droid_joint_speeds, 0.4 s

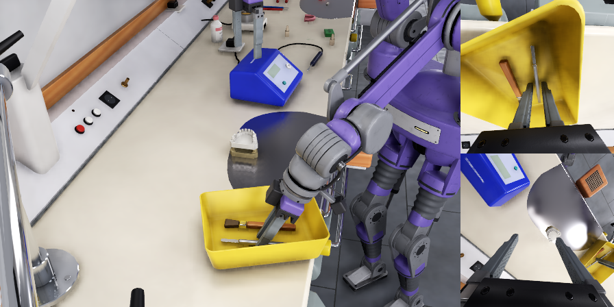R joints -4 20 86 0 86 4, 536 -140 241, 0 0 -100, 0 100 0, 80. L joints 11 55 106 20 70 -53, 742 242 19, 33 -26 -91, 61 79 0, 17. Torso joints 332. Camera 1113 800 682, -40 -72 -56, -86 50 -3

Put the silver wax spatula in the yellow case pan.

[0.00, 0.00, 0.00, 0.00, 0.00, 0.00, 0.00, 0.00, -0.02, -0.02, 0.00, 0.00, 0.00, 0.73, 0.000]
